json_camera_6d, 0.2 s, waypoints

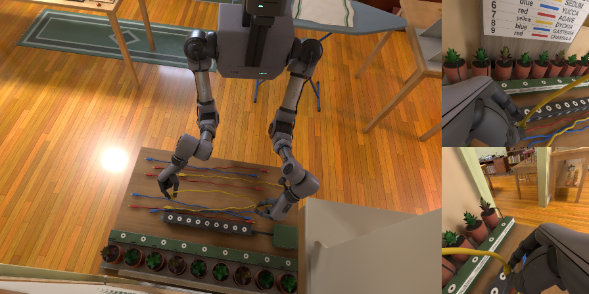R -197 193 1037, 18 93 32, -98 15 12, 0, tips 14 37 124, 21 56 125, 5 45 63, -12 43 56, -28 40 51. L 149 245 1026, -66 12 74, 16 -94 29, 0, tips 14 -35 124, 21 -55 126, 5 -45 63, -12 -43 55, -28 -40 51. Base. Camera 1158, 3 -48 -87
{"right": {"position": [-0.197, 0.193, 1.037], "rotation": [-0.067, 0.336, -0.940, -0.982, 0.145, 0.122], "gripper": 0.000, "thumb": [0.014, 0.037, 0.124], "index": [0.021, 0.056, 0.125], "middle": [0.005, 0.045, 0.063], "ring": [-0.012, 0.043, 0.056], "little": [-0.028, 0.040, 0.051]}, "left": {"position": [0.149, 0.245, 1.026], "rotation": [-0.731, -0.309, -0.609, 0.157, -0.944, 0.291], "gripper": 0.000, "thumb": [0.014, -0.035, 0.124], "index": [0.021, -0.055, 0.126], "middle": [0.005, -0.045, 0.063], "ring": [-0.012, -0.043, 0.055], "little": [-0.028, -0.040, 0.051]}, "base": [0.000, 0.000, 0.000]}

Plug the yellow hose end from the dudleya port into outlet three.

{"right": {"position": [-0.197, 0.192, 1.038], "rotation": [-0.067, 0.336, -0.939, -0.982, 0.145, 0.122], "gripper": 0.000, "thumb": [0.022, 0.061, 0.114], "index": [0.019, 0.034, 0.114], "middle": [0.005, 0.045, 0.063], "ring": [-0.012, 0.043, 0.056], "little": [-0.028, 0.040, 0.051]}, "left": {"position": [0.149, 0.245, 1.026], "rotation": [-0.731, -0.309, -0.609, 0.157, -0.944, 0.290], "gripper": 0.000, "thumb": [0.021, -0.058, 0.115], "index": [0.019, -0.033, 0.115], "middle": [0.005, -0.045, 0.063], "ring": [-0.012, -0.042, 0.056], "little": [-0.027, -0.040, 0.051]}, "base": [0.000, 0.000, 0.000]}
